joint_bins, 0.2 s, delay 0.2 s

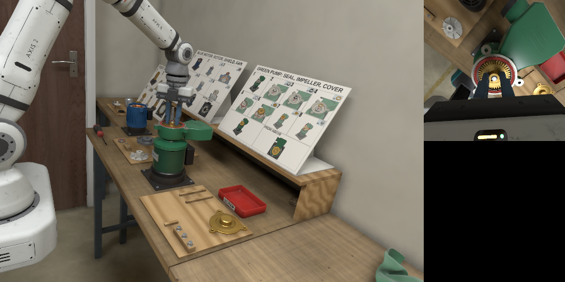R joints -17 20 102 0 58 146, 544 149 997, -1 -1 -100, 78 -62 0, 21. Torso joints 455. Camera 137 -709 1292, 52 78 -35, 85 -51 14

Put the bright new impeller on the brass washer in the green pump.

128 128 128 128 128 128 74 128
